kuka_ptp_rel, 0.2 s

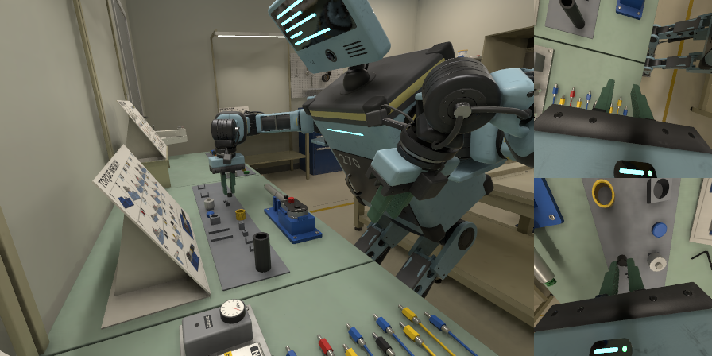R joints 117 51 -84 116 -94 95 -30, 472 -236 68, 2 -5 -100, 100 8 1, 16. L joints 114 97 -65 135 124 -83 -49, 315 319 174, 0 -47 -89, -100 0 0, 30. Torso joints 330. Base. Camera 631 651 368, -31 -91 -28, -94 34 -6

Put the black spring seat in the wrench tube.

R: PTP_REL {A1 -2.06, A2 6.04, A3 3.16, A4 1.80, A5 4.24, A6 -5.14, A7 -3.97}
R: GRIP(13.7)
